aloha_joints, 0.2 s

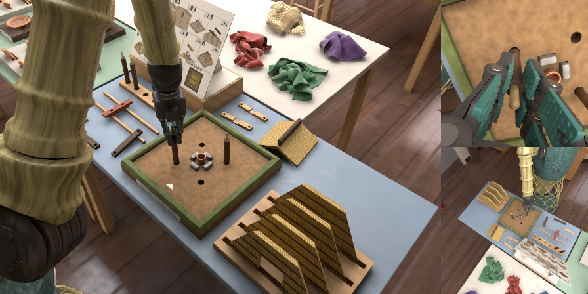R joints 151 9 -1 131 -21 -21 -15, 552 -267 121, 0 0 -100, 49 -87 0, 14. Torso joints 625. Base. Camera -172 -583 877, 68 16 -72, 24 -97 0
[2.632, 0.162, -0.018, 2.283, -0.370, -0.363, -0.262, 0.12, 0.625, 0.000, 0.000, 0.000]

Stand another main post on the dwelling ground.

[2.621, 0.160, -0.020, 2.283, -0.372, -0.351, -0.261, 0.07, 0.625, 0.000, 0.000, 0.000]
